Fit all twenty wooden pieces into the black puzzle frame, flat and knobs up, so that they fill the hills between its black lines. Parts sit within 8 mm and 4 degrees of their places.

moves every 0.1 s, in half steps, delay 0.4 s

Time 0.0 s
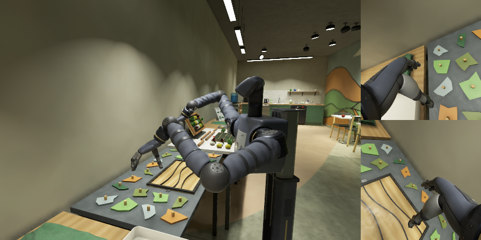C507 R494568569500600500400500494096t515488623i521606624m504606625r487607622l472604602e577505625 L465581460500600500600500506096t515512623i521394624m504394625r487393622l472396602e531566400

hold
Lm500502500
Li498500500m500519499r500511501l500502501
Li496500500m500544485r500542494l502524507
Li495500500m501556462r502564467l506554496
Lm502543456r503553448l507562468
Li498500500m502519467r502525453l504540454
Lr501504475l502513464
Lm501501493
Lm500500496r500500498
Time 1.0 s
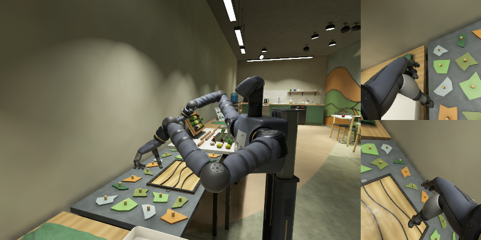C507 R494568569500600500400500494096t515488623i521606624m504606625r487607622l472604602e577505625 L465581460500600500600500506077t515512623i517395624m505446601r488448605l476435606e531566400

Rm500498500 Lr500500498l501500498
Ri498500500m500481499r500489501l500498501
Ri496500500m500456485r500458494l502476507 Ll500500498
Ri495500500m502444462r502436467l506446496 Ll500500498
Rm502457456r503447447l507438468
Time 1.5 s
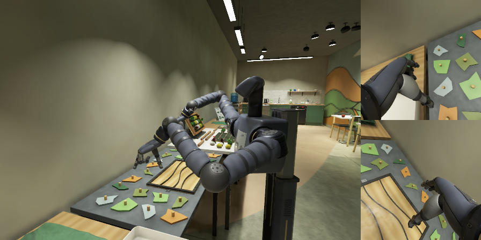C507 R494568569500600500400500494096t515488623i521606624m504606625r487607622l472604602e577505625 L465581460500600500600500506072t515512623i516395624m506456575r490460568l479461563e531566400

Ri498500500m502481467r502475452l504460454
Rm501495486 Ll500500499
Rm500498493l501500485
Rm500500495r500500498l501500497
R500496500l501500498 L500496500
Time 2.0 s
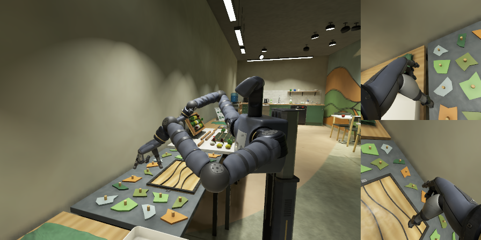C507 R494568569500600500400500494072t515488623i516604624m506546586r490540582l478542588e577505625 L465581460500600500600500506072t515512623i516395624m506456575r490460566l479461560e531566400

R500488500e500488500 L500488500e500488500
R500476500l500500498e500476500 L500476500e500476500
R500466500l500500498e500464500 L502466500e500466500
R502458500e500460500 L502456500e500460500
R502448500e502456500 L500448500e498452502
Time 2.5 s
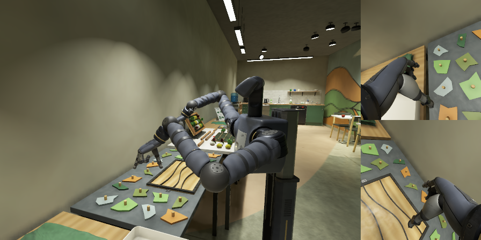C507 R494568569500600500400500494072t515488623i516605624m506544574r490540567l479539562e577505625 L465580460500600500600500506072t515512623i516395624m506456575r490460566l478461560e531566400

R500448500e502456500 L500450500e498452500
R500454500e500458500 L500456500e500458500
R500460500e500458500 L500460500e500460500
R500460500e500458500 L500460500e500458500
R500458500e500458500 L500458500e500458500
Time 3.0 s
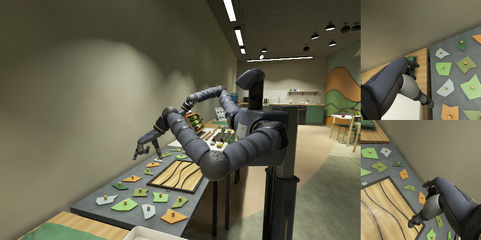C507 R494556569500600500400500494072t515488623i516605624m506544574r490540567l478539560e577495625 L465569460500600500600500506072t515512623i516395624m506456575r490460566l478461560e530557400

R500456500e500458500 L500456500e500458500
R500456500e500458500 L500456500e500458500
R500458500e500458500 L500458500e500458500
R500458498e500458500 L500460500e500458500
R502460498e500458500 L502460500e500460500
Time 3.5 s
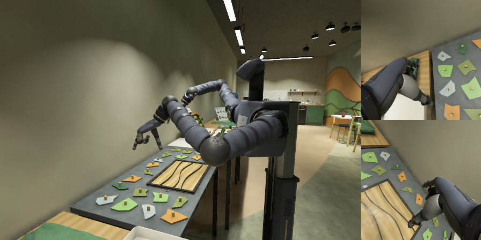C507 R494545569500600500400500494072t515488623i516605624m506544574r490540567l478539560e578484625 L465557460500600500600500506072t515512623i516395624m506456575r490460566l478461560e530545400

R502460500e500458500 L502458500e500460500
R500460500e500458500 L500460500e500458500
R500460500e500460500 L500460500e500458500
R500460500e500460500 L500460498e500460500
R500462500e500460500 L500464500e502462500
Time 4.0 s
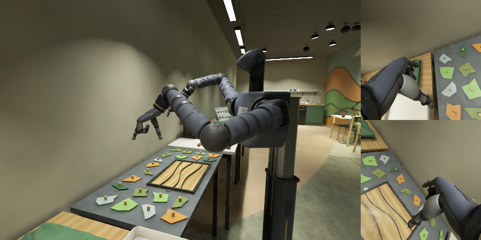C507 R494533569500600500400500494072t515488623i516605624m506544574r490540567l478539560e577472625 L465546460500600500600500506072t515512623i516395624m506456575r490460566l478461560e530533400

R500472500e496462501 L500472500e504466497
R500484500e496474503 L500482500e504478497
hold
hold
hold
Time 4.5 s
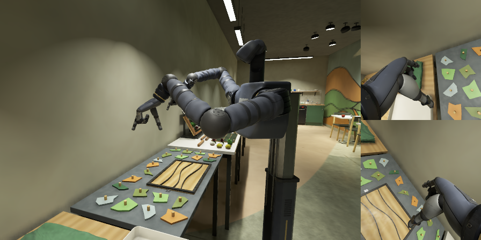C507 R494523569500600500400500494072t515488623i516605624m506544574r490540567l478539560e577461625 L465536460500600500600500506072t515512623i516395624m506456575r490460566l478461560e530522400

hold
hold
R502498500 L502498500
L504504499500502498500
L508514499499508496500
L514528498501514494500e511526494
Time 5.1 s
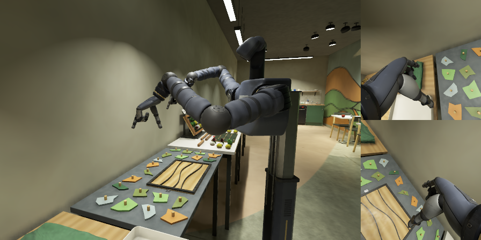C507 R494522569500600500400500494072t515488623i516605624m506544574r490540567l478539560e577458625 L465534460500600500600500506072t515512623i516395624m506456575r490460566l478461560e531520400

L520540497501518492500e517538491
L528552495501524492500e524544486
L536560494502530489500e532548483
L543566493502536489500e539554481
L549570490504538489500e549562480
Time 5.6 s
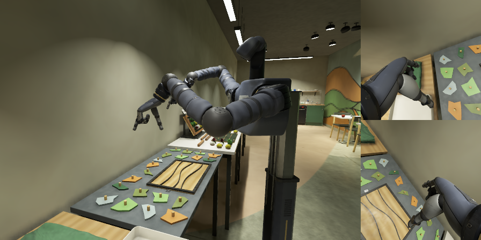C507 R494521569500600500400500494072t515488623i516605624m506544574r490540567l478539560e577458625 L467537460503600500600497500072t515512623i516395624m506456575r490460566l478461560e532522399

L557572487505540491500e557562476
L561572486505542493500e563558475
L564570485506542497500e569552476
L568566483506542499500e575548477
L570560482504542501500e577542477
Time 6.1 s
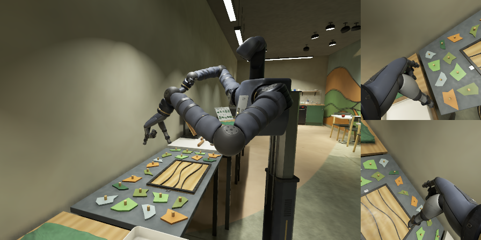C507 R494521569500600500400500494072t515488623i516605624m506544574r490540567l478539560e577458625 L477554458512599500595489471072t515512623i516395624m506456575r490460566l478461560e542536394

L568554483505540505500e578534479
L566548483505538505500e578526479
L564540483505536507500e574518482
L561534486503532508500e568510483
L555528487501528508500e560504484
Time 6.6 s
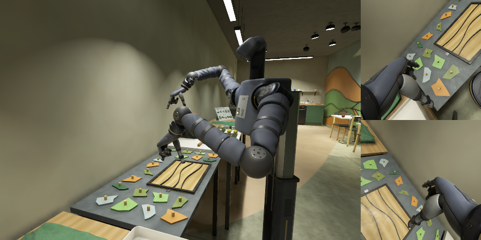C507 R494521569500600500400500494072t515488623i516605624m506544574r490540567l478539560e577458625 L495572454514599499576489436072t515512623i516395624m506456575r490460566l478461560e561550388

L547522490501526508500e553502487
L539518492503522508500e545500489
L531512493503516506500e537496490
L524508496501512504500e525496494
L516506497500508502500e516498497
